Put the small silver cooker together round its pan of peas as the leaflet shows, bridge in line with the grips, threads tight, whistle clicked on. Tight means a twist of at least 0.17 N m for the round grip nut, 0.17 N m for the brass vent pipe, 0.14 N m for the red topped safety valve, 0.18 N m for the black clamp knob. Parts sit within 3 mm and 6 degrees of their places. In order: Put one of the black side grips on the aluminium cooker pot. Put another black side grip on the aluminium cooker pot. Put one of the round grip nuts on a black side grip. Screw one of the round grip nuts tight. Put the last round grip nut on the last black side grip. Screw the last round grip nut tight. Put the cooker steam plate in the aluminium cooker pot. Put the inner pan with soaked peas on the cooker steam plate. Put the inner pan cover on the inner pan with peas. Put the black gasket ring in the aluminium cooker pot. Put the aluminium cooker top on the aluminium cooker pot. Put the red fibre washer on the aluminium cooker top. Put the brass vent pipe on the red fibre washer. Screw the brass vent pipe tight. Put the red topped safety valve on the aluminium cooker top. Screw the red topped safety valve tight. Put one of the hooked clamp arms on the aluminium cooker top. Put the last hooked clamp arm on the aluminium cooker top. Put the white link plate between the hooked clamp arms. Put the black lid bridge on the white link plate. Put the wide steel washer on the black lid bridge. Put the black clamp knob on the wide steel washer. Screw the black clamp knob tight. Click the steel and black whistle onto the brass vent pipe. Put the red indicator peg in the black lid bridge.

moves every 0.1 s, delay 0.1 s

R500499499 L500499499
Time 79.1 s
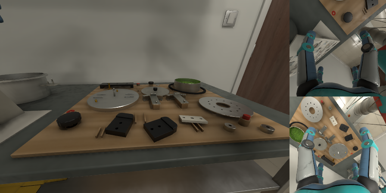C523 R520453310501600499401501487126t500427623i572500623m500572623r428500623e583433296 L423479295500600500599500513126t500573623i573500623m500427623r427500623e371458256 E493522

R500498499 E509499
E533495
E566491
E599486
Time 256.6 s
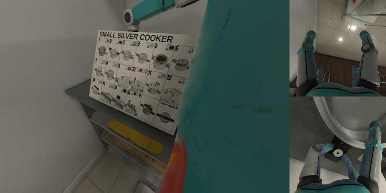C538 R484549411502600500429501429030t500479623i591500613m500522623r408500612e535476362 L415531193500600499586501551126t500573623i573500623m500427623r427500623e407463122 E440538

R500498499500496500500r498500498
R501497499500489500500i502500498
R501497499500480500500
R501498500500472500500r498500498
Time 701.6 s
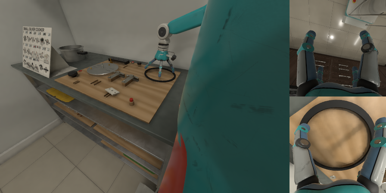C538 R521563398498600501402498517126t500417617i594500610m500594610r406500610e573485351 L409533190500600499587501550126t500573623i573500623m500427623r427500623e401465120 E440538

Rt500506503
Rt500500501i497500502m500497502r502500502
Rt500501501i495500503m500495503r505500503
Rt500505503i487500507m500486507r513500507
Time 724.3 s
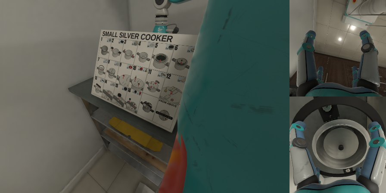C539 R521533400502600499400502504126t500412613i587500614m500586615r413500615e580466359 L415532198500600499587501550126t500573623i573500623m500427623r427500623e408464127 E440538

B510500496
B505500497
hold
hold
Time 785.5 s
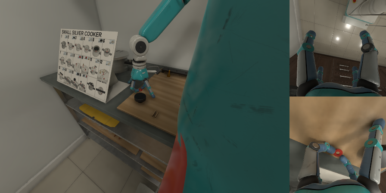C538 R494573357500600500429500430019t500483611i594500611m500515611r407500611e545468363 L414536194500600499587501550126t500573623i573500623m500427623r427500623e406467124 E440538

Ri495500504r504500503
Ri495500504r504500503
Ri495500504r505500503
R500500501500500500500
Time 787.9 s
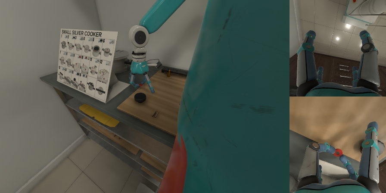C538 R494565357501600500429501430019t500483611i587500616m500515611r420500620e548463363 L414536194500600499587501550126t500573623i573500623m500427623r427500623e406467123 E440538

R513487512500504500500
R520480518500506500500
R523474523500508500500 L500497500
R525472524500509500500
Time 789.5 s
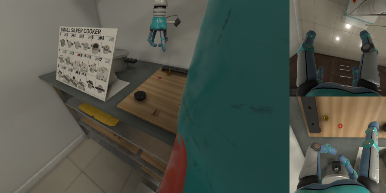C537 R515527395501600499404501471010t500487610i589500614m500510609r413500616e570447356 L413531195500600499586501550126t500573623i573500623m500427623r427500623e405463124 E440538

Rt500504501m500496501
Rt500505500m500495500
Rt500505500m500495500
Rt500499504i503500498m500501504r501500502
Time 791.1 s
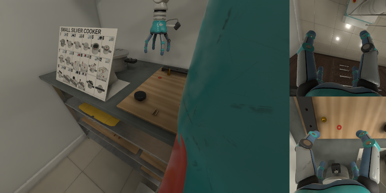C537 R516530394501600499403501476109t500440623i562500623m500562623r438500624e570447356 L413531195500600499586501550126t500573623i573500623m500427623r427500623e405463124 E440538

R509524491500515500500i489500500m500489500r510500500
R510526490500515500500t500504500i489500500m500489500r511500500
R509527491501514500500t500505500i489500500m500489500r511500500
R507527492501513500500t500506500i488500500m500489500r511500500
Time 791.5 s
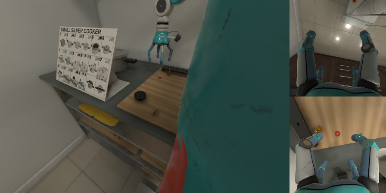C537 R519541390501600499400501498091t500446624i550500623m500550623r449500623e571448357 L413531195500600499586501550126t500573623i573500623m500427623r427500623e405463124 E440538

R505528494500511500500t500507500i488500500m500489500r511500500
R505529496500510500500t500508500i488500500m500488500r512500500
R504524498500508500500t500508500i488500500m500488500r512500500
R502517499500505500500t500509500i488500500m500487500r512500500
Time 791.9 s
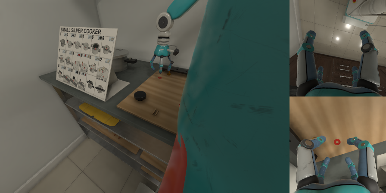C537 R521554388501600499401501515070t500454624i537500623m500537624r462500624e568452359 L413531195500600499586501550126t500573623i573500623m500427623r427500623e405463124 E440538

R501509499t500512500i489500500m500488500r513500500
R501503500500501500500t500512500i494500500m500494500r506500500
R501499500t500513500i495500500m500495500r506500500
Rt500502499i496500499m500495499r504500499
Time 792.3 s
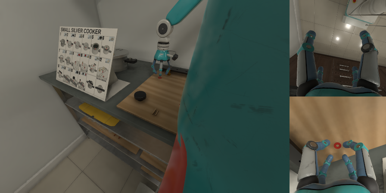C537 R522558388501600499402501518045t500468624i526500624m500526624r473500624e566455360 L413531195500600499586501550126t500573623i573500623m500427623r427500623e405463124 E440538

Rt500505498i490500497m500490497r511500497
Rt500503500i499500500m500499500r501500500
Rt500506499i496500498m500496498r504500498
Rt500499501i504500501m500504501r496500501
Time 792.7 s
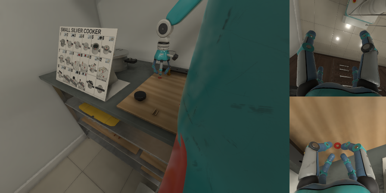C537 R522558388501600499402501518033t500474623i520500622m500520622r479500622e566455360 L412531195500600499586501550126t500573623i573500623m500427623r427500623e405463124 E440538

Rt500501501
Rt500501500m500504501r497500501
Rt500502500
hold
R500502500t500501500
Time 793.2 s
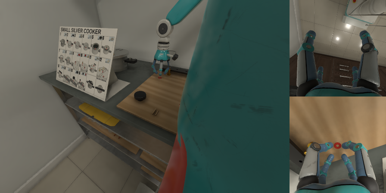C537 R522558388501600499402501518035t500475623i523500623m500523623r477500623e566455360 L413531195500600499586501550126t500573623i573500623m500427623r427500623e405463124 E440538

R500508501
R500511501
R500511501
R500509501
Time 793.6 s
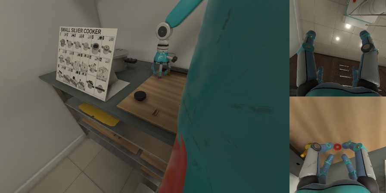C537 R522561389501600499402501518034t500476623i523500623m500524623r477500623e565456361 L412531195500600499586501550126t500573623i573500623m500427623r427500623e405463124 E440538

R500506500
R501504500
R501503499
R501503499
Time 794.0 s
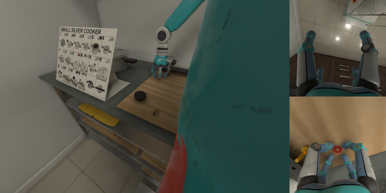C537 R521565389501600499402501518034t500476623i523500623m500523623r477500623e563458361 L413531195500600499586501550126t500573623i573500623m500427623r427500623e405463124 E440538

R501502499
Rr499500501
R501501499m500501501
Ri501500501
R501500499
hold
hold
R501501499
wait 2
Rm500502501
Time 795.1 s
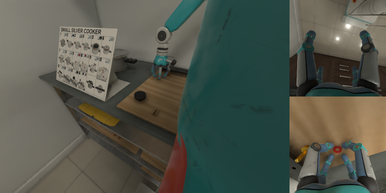C537 R521565389501600499402501518034t500476623i523500623m500523623r477500623e563458361 L413531195500600499586501550126t500573623i573500623m500427623r427500623e405463124 E440538

R501500500r498500501
hold
hold
R501501499
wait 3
R502494500500496500500
R503489499500492500500i502500500r498500500
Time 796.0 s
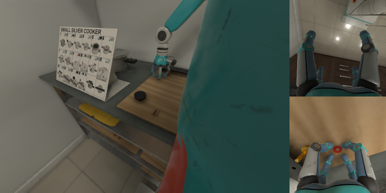C537 R522565389501600499401501517034t500476623i524500623m500524623r476500623e563458361 L412531195500600499586501550126t500573623i573500623m500427623r427500623e405463124 E440538

R502485499500488500500i501500500
R501485498500484500500i500500499m500499499r501500499
R500489499500483500500i499500500
R500492499500483500500r501500500
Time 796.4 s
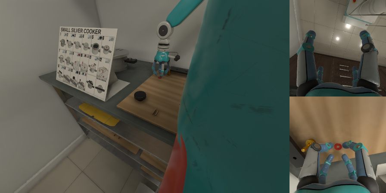C537 R522559388501600500400501497035t500476623i524500623m500524624r475500623e566456360 L412531195500600499586501550126t500573623i573500623m500427623r427500623e405463124 E440538

R500494500499483500500
R500494500500483500500
R500495501500483500500
R501495501500483500500
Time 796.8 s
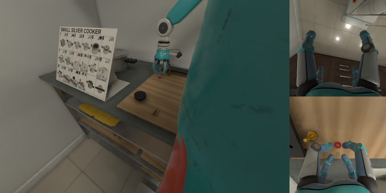C537 R522557388501600500404501472034t500476623i524500623m500524623r476500623e567455360 L413531195500600499586501550126t500573623i573500623m500427623r427500623e405463124 E440538

R501496500500483500500
R500496499500483500500
R500496499500483500500
R500496499500483500500
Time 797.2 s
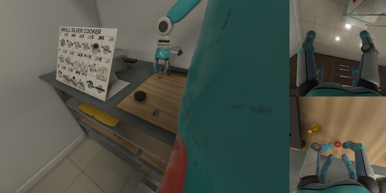C537 R522556388501600500415501448034t500476623i524500623m500524623r476500623e568454359 L412531195500600499586501550126t500573623i573500623m500427623r427500623e405463124 E440538

R500495500500483500500
R501495500500483500500
R501495500500483500500
R500495500500483500500
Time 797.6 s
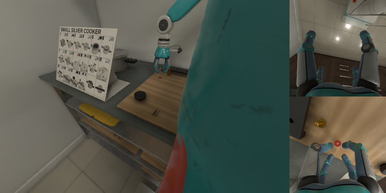C537 R522555388501600500431501428034t500476623i524500623m500524623r476500623e568454359 L413531195500600499586501550126t500573623i573500623m500427623r427500623e405463124 E440538

R500495500500483500500
R500496500500483500500
R501497500500486501500
R501497500500490501500
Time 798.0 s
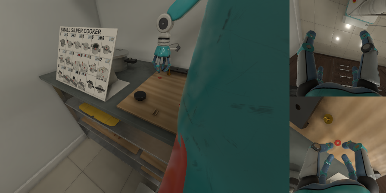C537 R522554388501600500452501413034t500476623i524500623m500524623r476500623e569453359 L413531195500600499586501550126t500573623i573500623m500427623r427500623e405463124 E440538

R501497500500495500500
hold
hold
hold
hold
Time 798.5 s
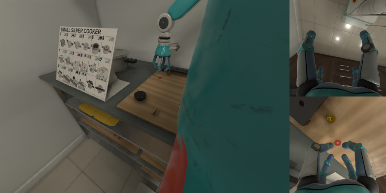C537 R522553388501600500457501410034t500476623i524500623m500524623r476500623e569453358 L413531195500600499586501550126t500573623i573500623m500427623r427500623e405463124 E440538

Rt500497501i504500501m500503501r496500501
Rt500489503i522500504m500514504r485500503
Rt500469504i547500500m500527504r452500499
Rt500463502i563500487m500540501r443500492
Rt500465498i548500485m500535498r449500487
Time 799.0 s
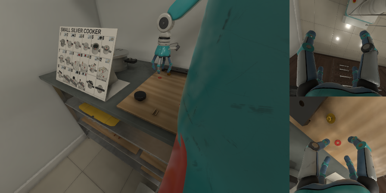C537 R522553388501600500457501410070t500457627i553500628m500541627r450500627e569453358 L413531195500600499586501550126t500573623i573500623m500427623r427500623e405463124 E440538

Rt500479496m500526495r470500487
Rt500489497i512500492m500513496
Rt500495498i507500495r492500494
Rt500496499i505500496r493500494
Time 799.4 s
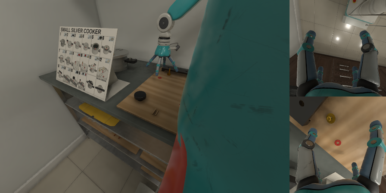C537 R522553388501600500457501410126t500429624i591500613m500571624r410500614e569453358 L413531195500600499586501550126t500573623i573500623m500427623r427500623e405463124 E440538

Rt500509500i505500496m500492500
Rt500512500m500488500
Rm500489500
Rt500508499m500490499
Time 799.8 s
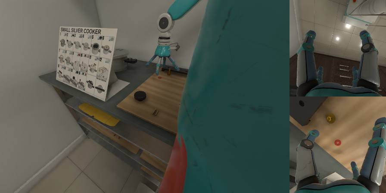C537 R522553388501600500457501410113t500437624i596500608m500563624r406500611e569453358 L413531195500600499586501550126t500573623i573500623m500427623r427500623e405463124 E440538

Rt500506499m500490499
Rt500506500m500489500
Rt500506500m500488500
Rt500507500m500488498
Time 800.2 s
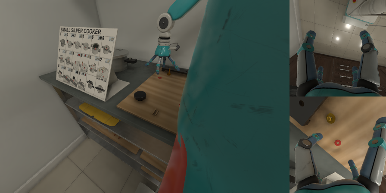C537 R522553388501600500457501410093t500445623i597500608m500551623r407500611e569453358 L413531195500600499586501550126t500573623i573500623m500427623r427500623e405463124 E440538

Rt500507500m500488495
Rt500507500m500488491
Rt500507499m500487490
Rt500508497m500488492
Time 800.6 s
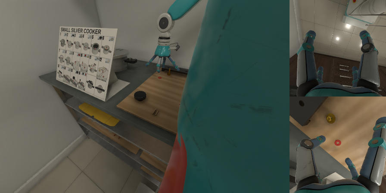C537 R522553388501600500457501410069t500453623i597500608m500536617r407500611e569453358 L413531195500600499586501550126t500573623i573500623m500427623r427500623e405463124 E440538

Rt500509494m500489496
Rt500510492m500497499
Rt500512491m500496500
Rt500510493
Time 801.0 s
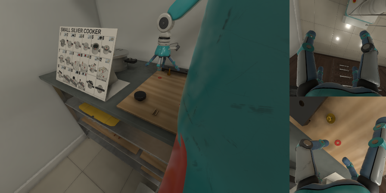C537 R522553388501600500457501410047t500465616i597500608m500526611r407500611e569453358 L413531195500600499586501550126t500573623i573500623m500427623r427500623e405463124 E440538

Rt500508496
Rt500506499
Rt500496502i498500502m500496498r498500498
Ri499500501m500499500r497500497
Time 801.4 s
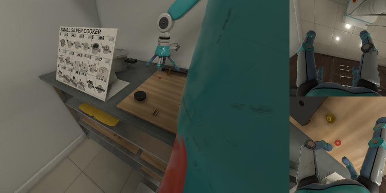C537 R522553388501600500457501410035t500475611i597500608m500524611r407500611e569453358 L413531195500600499586501550126t500573623i573500623m500427623r427500623e405463124 E440538

Rt500502499
hold
Rm500501500
hold
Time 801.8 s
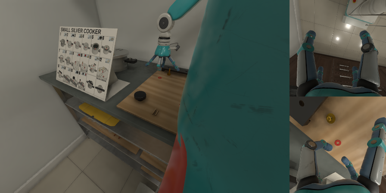C537 R522553388501600500457501410034t500475611i596500609m500522611r407500611e569453358 L413531195500600499586501550126t500573623i573500623m500427623r427500623e405463124 E440538

R500500500t500501500
R500503499
R500504499
R501504499
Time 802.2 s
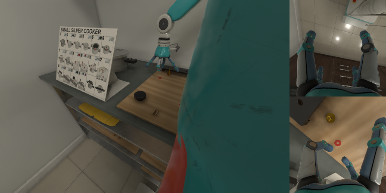C537 R522554388501600500457501410033t500477611i596500609m500523611r407500611e569454359 L412531195500600499586501550126t500573623i573500623m500427623r427500623e405463124 E440538

R501506499
R501508499
R500509499
R500509500
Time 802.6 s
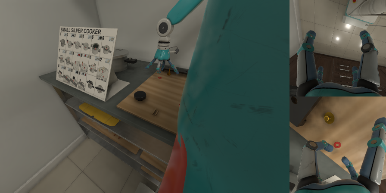C537 R522558388501600500457501410033t500477611i596500609m500523611r407500611e568455359 L412531195500600499586501550126t500573623i573500623m500427623r427500623e405463124 E440538

R501509500e493503503
R501510499
R500506499
hold
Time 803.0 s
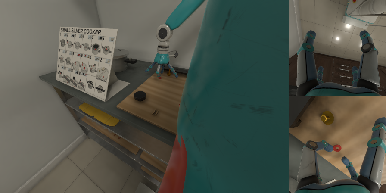C537 R522563388501600500457501410033t500477611i596500609m500523611r407500611e565457361 L412531195500600499586501550126t500573623i573500623m500427623r427500623e405463124 E440538

R501499500
hold
hold
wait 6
R500501500
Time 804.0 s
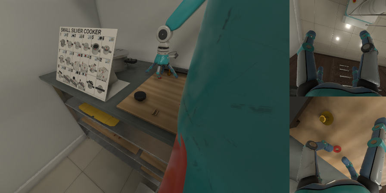C537 R522563388501600500457501410033t500477611i596500609m500523611r407500611e565458361 L413531195500600499586501550126t500573623i573500623m500427623r427500623e405463124 E440538

R499505500
R499507500
R500506501
R500505501
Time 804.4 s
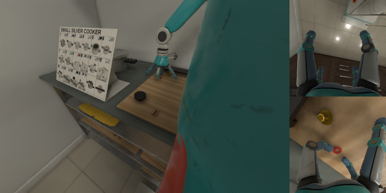C537 R522566388501600500457501410033t500477611i596500609m500523611r407500611e564459361 L412531195500600499586501550126t500573623i573500623m500427623r427500623e405463124 E440538

R500505500
R500503500
R501501500
R501501499
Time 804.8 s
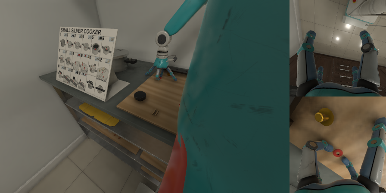C537 R522568388501600500457501410033t500477611i596500609m500523611r407500611e562461362 L413531195500600499586501550126t500573623i573500623m500427623r427500623e405463124 E440538

hold
R501500499
Rm500501501
hold
Rt500499501
hold
Rm500501502
hold
Rt500499502
hold
R501501500m500502502
hold
R501500500
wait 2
Rt500505500m500495500
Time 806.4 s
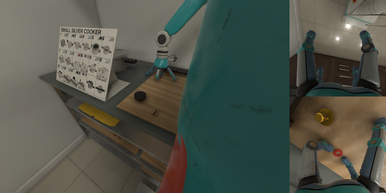C537 R522568388501600500457501410033t500477611i596500609m500523611r407500611e563461362 L413531195500600499586501550126t500573623i573500623m500427623r427500623e405463124 E440538

R501501499
Rm500495500
Rt500503500m500495500
R500502500t500503500m500495500
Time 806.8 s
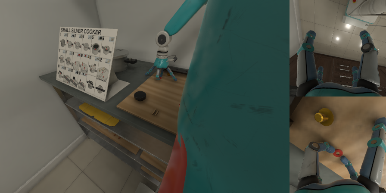C537 R522568388501600501457501410023t500482611i596500609m500518611r407500611e563461362 L413531195500600499586501550126t500573623i573500623m500427623r427500623e405463124 E440538

Rt500503500
Rt500503501m500496501
Rt500499500m500498500r497500497
Rt500502498i497500503m500495497r499500499
R501502499i495500504r502500501
